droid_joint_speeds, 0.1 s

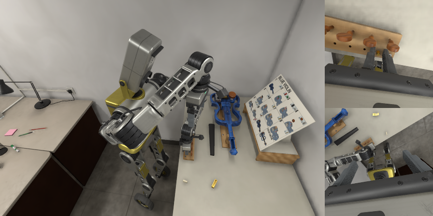R joints 130 18 -87 73 -55 114 -116, 397 -73 495, 0 0 -100, 0 -100 0, 110. L joints 59 24 -87 113 60 -92 105, 320 35 34, 0 0 -100, 30 -95 0, 19. Torso joints 483. Base. Camera 524 -513 931, -40 63 -66, 88 47 -9

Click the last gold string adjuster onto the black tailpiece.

[0.00, 0.00, 0.00, 0.00, 0.00, 0.00, 0.00, 0.00, 0.00, 0.00, 0.00, 0.00, 0.00, 0.00, 0.00, 1.00, 0.000, 0.000, 0.000, 0.00]
